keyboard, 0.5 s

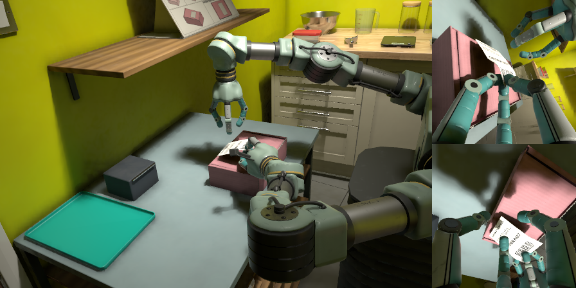R 4 459 964, 0 100 0, 84 0 -54, 50, tips 0 -33 147, 28 16 147, -28 16 146. L 55 490 852, -27 20 94, -5 -98 20, 0, tips 0 7 146, 6 -2 145, -5 -3 146. Base. Camera 1413, -4 48 88, 100 8 0

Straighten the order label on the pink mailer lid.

L> d30 f4 w35 z17
